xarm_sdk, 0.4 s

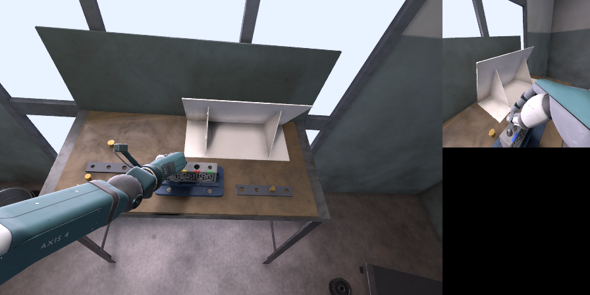R 624 -264 1043, 67 22 -71, 31 -95 -1, 0, tips 15 39 125, 16 56 125, 6 45 63. Base. Camera 230 -362 1638, 59 -8 -80, -1 -100 9
arm.set_servo_cartesian([624.3, -264.4, 1043.0, -179.4, -45.0, 17.7])
arm.set_gripper_position(0)
arm.move_thumb(15.1, 39.2, 124.6)
arm.move_index(16.4, 56.4, 125.5)
arm.move_middle(6.0, 45.1, 62.8)
base.move(0.0, 0.0, 0.0)

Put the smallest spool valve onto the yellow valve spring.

arm.set_servo_cartesian([636.0, -302.3, 1029.0, -179.9, -45.2, 15.8])
arm.move_thumb(15.9, 48.1, 121.4)
arm.move_index(17.6, 47.8, 122.0)
arm.move_middle(6.0, 45.1, 62.6)
